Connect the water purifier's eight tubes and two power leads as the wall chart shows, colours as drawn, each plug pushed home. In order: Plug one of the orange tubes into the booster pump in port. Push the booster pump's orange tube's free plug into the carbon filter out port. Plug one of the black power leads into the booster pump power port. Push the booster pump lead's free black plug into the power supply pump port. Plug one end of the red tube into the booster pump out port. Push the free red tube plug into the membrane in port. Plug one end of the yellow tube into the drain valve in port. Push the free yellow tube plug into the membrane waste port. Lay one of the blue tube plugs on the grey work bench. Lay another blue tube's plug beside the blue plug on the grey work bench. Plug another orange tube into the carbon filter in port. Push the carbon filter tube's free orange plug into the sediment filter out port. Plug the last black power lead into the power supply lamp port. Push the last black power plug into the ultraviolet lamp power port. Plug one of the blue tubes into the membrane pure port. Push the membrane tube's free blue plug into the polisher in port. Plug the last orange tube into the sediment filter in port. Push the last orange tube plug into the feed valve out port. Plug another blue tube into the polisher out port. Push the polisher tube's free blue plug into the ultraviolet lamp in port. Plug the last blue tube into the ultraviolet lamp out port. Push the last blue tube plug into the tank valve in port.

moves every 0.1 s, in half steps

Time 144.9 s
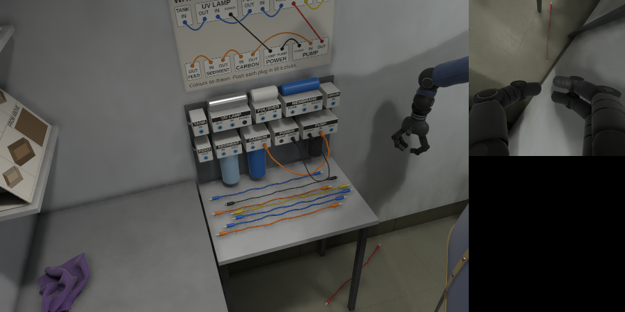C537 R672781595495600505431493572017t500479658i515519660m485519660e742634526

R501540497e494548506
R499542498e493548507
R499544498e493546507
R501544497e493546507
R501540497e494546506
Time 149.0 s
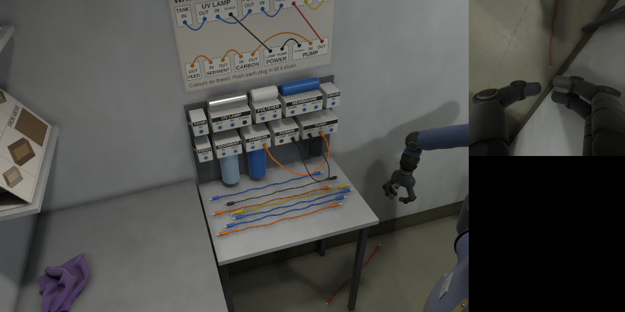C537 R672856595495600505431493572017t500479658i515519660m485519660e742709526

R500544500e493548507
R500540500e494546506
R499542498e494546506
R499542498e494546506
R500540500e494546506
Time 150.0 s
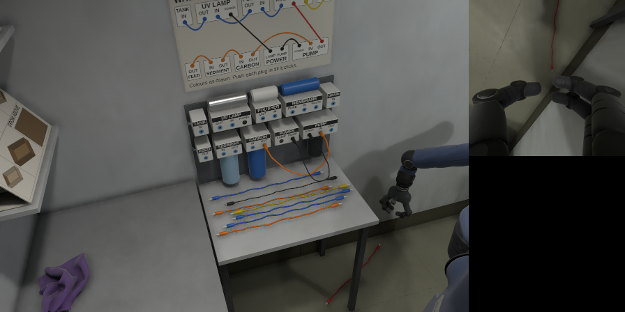C537 R672880595495600505431493572017t500479658i515519660m485519660e742734526

R500544500e494548506
R499544498e494548506
R499540498e494546506
R502540499e496546505
R502542499e496546505
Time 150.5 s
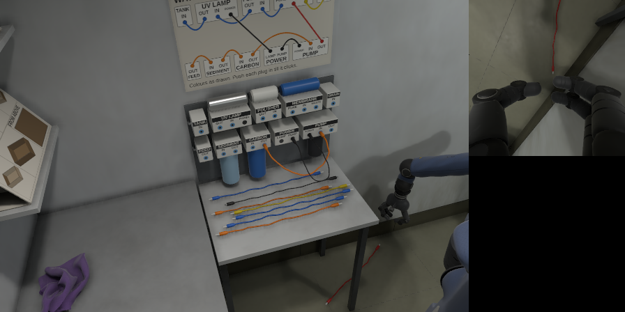C537 R673894595495600505431493573017t500479658i515519660m485519660e742746526

R499542498e494546506
R499542498e494548506
R500542500e494548506
R500542500e494546506
R500540500e496546505
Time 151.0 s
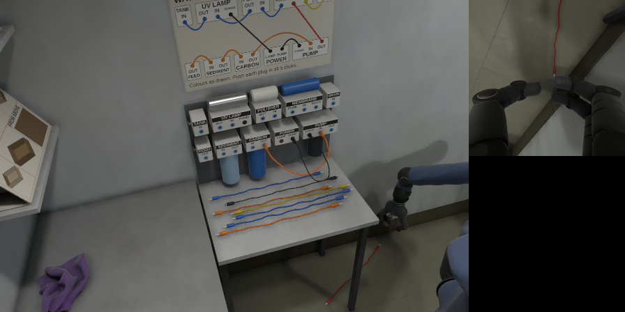C537 R672906595495600505431493572017t500479658i515519660m485519660e742759527

R499542498e494548506
R499544498e494548506
R500540500e494546506
R502542499e496546505
R502542499e494546506
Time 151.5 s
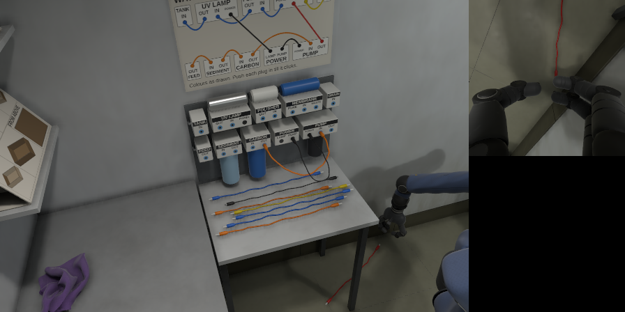C537 R672918595495600505431493572017t500479658i515519660m485519660e742771527

R500540500e494546506
R499542498e494546506
R499544498e494548506
R500540500e496548505
R500534500e498548501
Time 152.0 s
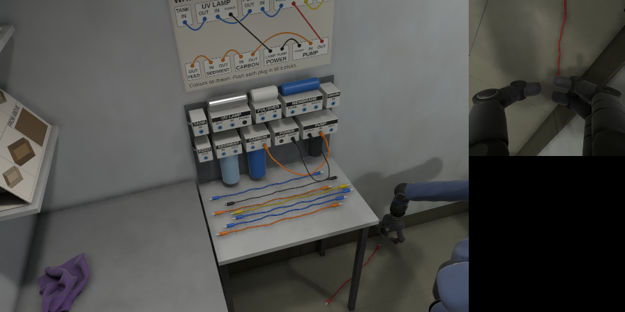C537 R672931595495600505431493573017t500479658i515519660m485519660e742784527

R499530498e500546500
R499524498e498536501
R502516499e494524506
R500510500e495512503
hold
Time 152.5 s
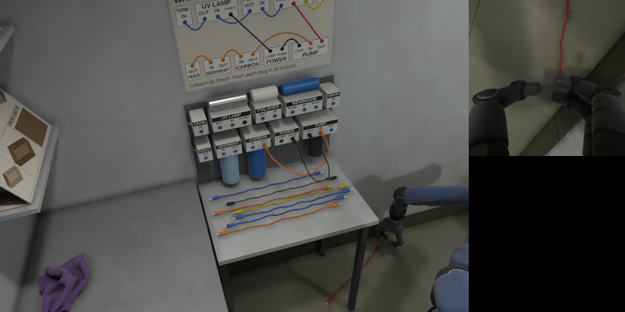C537 R672937595495600505432493573017t500479658i515519660m485519660e742792526

hold
hold
hold
R502510511
R505526523500498500500
R507538534
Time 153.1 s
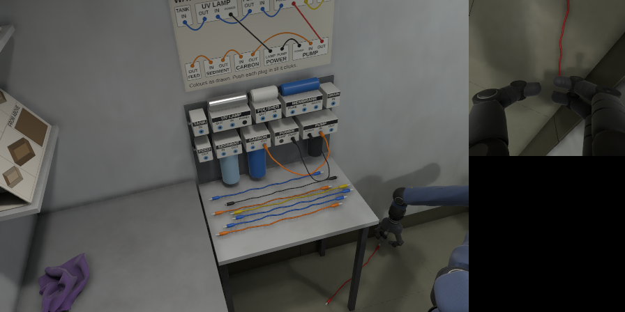C537 R673939597495600505431493572017t500479658i515519660m485519660e740792528

R508548542500496500500
R506552548
R506550548502496499500e431498548
R508544542503496501500e431494548
R506536536503496501500e435496543
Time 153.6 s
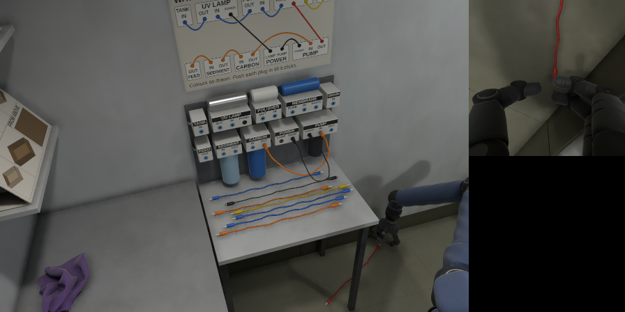C537 R675954610495600504429494570017t500479658i515519660m485519660e724792540

R505526527e447500533
R504518521
R502508511
hold
R500496500
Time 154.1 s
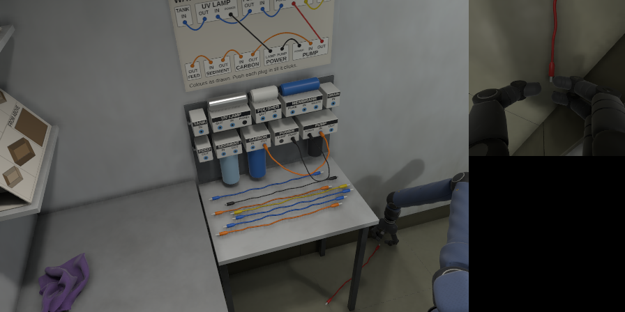C537 R675959615495600505428493569017t500479658i515519660m485519660e717792544

hold
hold
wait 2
R492506495500498500500
R479526492499496498500
R470542490
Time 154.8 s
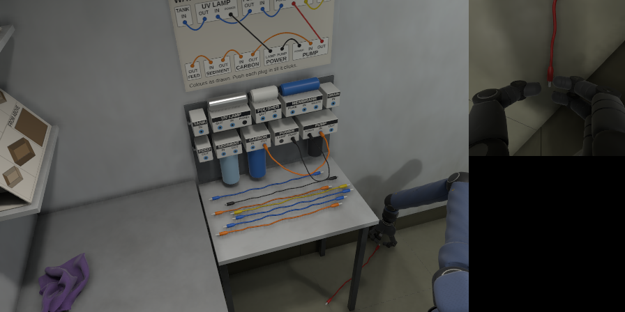C537 R673962614495600504427494568017t500479658i515519660m485519660e713793546

R468550490499496498500
R476544491
R485534495
R494520499
R497508499
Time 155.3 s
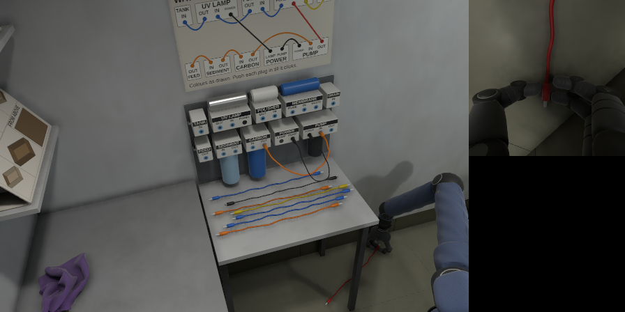C537 R668974612496600503426495567017t500479658i515519660m485519660e702797551

R501502502
R503500501500500500500
R502500499t500506500i500495500m500495500
Rt500505500
Ri500495500m500495500
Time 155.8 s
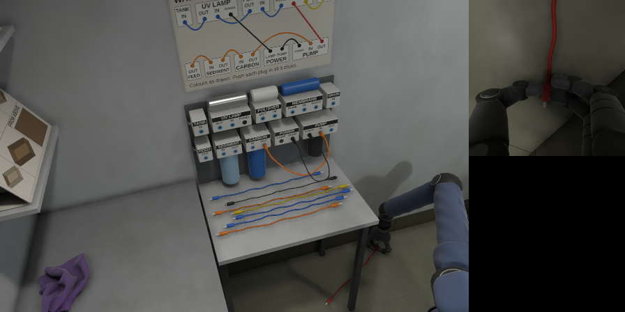C537 R668974612496600503426495567011t500483658i515516660m485516660e701798551

Rt500498501i500495500m500498500
Ri500495500m500500499
R498500501i500495500
Ri500494500m500501500
R499502498i500494499
